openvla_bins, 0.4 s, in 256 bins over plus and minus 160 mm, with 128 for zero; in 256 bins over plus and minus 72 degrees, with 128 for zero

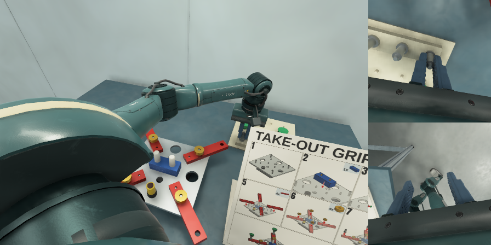R 485 417 54, 0 77 64, -5 64 -76, 60. L 222 47 676, 0 77 64, -93 -24 28, 12. Base. Head 50 40. Camera 521, 0 -77 -64

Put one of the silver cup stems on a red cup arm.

128 128 128 128 128 128 140 120 112 115 128 129 127 0 128 128 128 128 128
